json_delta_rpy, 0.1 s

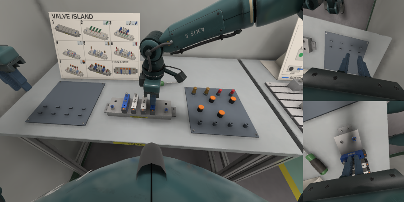R 438 -6 64, 0 0 -100, -99 13 0, 8. L 415 411 155, 0 0 -100, 7 100 0, 24. Base. Head 0 48. Camera 108 0 427, 67 0 -74, 0 -100 0

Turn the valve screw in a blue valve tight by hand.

{"right": {"rotation": {"roll": 0.1, "pitch": 0.1, "yaw": 5.9}, "grip": 0.00}}
